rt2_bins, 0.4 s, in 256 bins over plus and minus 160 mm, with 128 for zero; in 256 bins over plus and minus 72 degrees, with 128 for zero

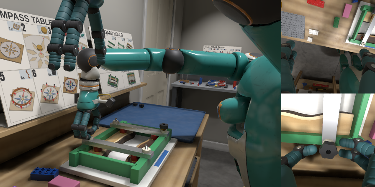R 581 73 945, 0 0 -100, 5 100 0, 39, tips 0 -29 130, 12 27 131, -12 27 130. L 470 337 1198, 0 0 -100, 0 -100 0, 126, tips 0 75 145, 12 -74 147, -12 -74 147. Base. Camera 298 702 1218, 19 -96 -19, -98 -20 5

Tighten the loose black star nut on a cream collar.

0 128 128 128 128 128 210 176 128 128 128 128 128 128 128 128 128 128 128 128 128 128 128 0 128 128 128 128 128 128 128 128 128 128 128 128
